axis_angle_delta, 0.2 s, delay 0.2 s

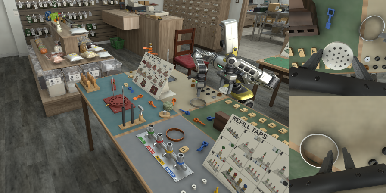R 407 176 49, 0 0 -100, -44 -90 0, 26. L 339 382 185, 0 0 -100, -2 -100 0, 79. Base. Camera 1209 1438 817, -25 -84 -48, -96 28 0

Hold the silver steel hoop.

right position: 0.1 -0.1 -3.2; rotation: 0.58 0.74 -0.35 0.1
left position: 0.0 0.0 0.0; gripper: 6.9
base: 0.0 0.0 0.0
